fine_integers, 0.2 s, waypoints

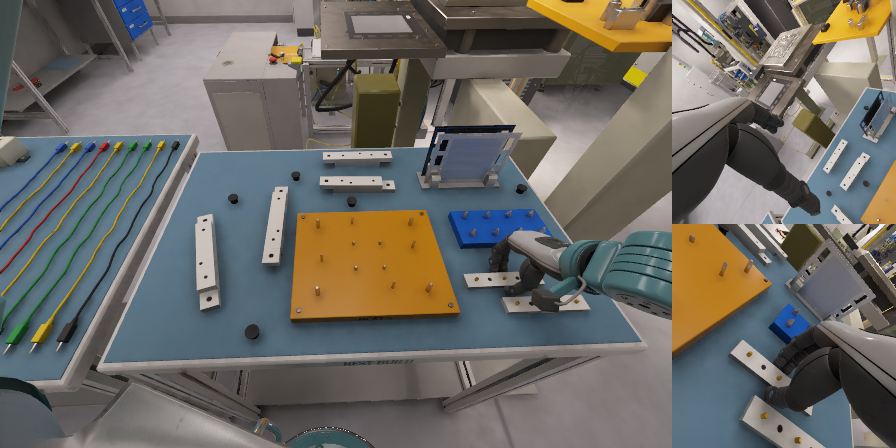R 482 -183 15, 1 0 -100, 94 34 1, 27, tips 15 25 124, 24 67 125, 7 67 125. L 561 135 524, 0 0 -100, -100 0 0, 96, tips 15 12 123, 21 -106 124, 4 -106 125. Base. Head 18 50. Camera 162 24 445, 61 20 -76, 31 -95 0
48250,-18326,1491,18052,25636,128,2690,1519,2513,12424,2366,6679,12529,656,6728,12495,56105,13489,52399,22215,-22204,29,9600,1519,1197,12310,2119,-10566,12424,411,-10619,12530,0,0,0,3131,8711

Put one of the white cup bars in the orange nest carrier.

48284,-18330,1449,18051,25624,143,899,1516,2863,12421,2366,6175,12528,656,6325,12494,56118,13490,52397,22214,-22203,28,9600,1519,1197,12310,2119,-10566,12424,411,-10619,12530,1,-26,1,3128,8710
